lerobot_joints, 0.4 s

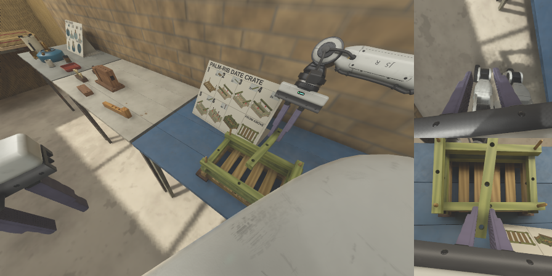R joints 49 96 -48 106 -62 92 -94, 314 -408 974, -12 39 -91, 96 28 0, 21. L joints 108 49 -86 128 -70 96 -84, 327 169 1038, 0 0 -100, 26 -97 1, 42. Torso joints 365. Base. Camera 139 -38 1332, 59 -32 -75, -48 -88 0
{"right_j1.pos": 48.6, "right_j2.pos": 95.7, "right_j3.pos": -47.9, "right_j4.pos": 106.1, "right_j5.pos": -62.1, "right_j6.pos": 91.8, "right_j7.pos": -94.3, "right_grip.pos": 16, "left_j1.pos": 107.9, "left_j2.pos": 48.6, "left_j3.pos": -86.3, "left_j4.pos": 127.7, "left_j5.pos": -70.1, "left_j6.pos": 95.8, "left_j7.pos": -84.4, "left_grip.pos": 33, "t1.pos": 364.8, "forward.pos": 0.0, "left.pos": 0.0, "turn_left.pos": 0.0}

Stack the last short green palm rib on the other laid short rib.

{"right_j1.pos": 53.3, "right_j2.pos": 75.6, "right_j3.pos": -43.5, "right_j4.pos": 101.6, "right_j5.pos": -71.5, "right_j6.pos": 101.4, "right_j7.pos": -85.8, "right_grip.pos": 9, "left_j1.pos": 107.9, "left_j2.pos": 48.6, "left_j3.pos": -86.2, "left_j4.pos": 127.7, "left_j5.pos": -70.1, "left_j6.pos": 95.8, "left_j7.pos": -84.4, "left_grip.pos": 33, "t1.pos": 364.8, "forward.pos": 0.0, "left.pos": 0.0, "turn_left.pos": 0.0}
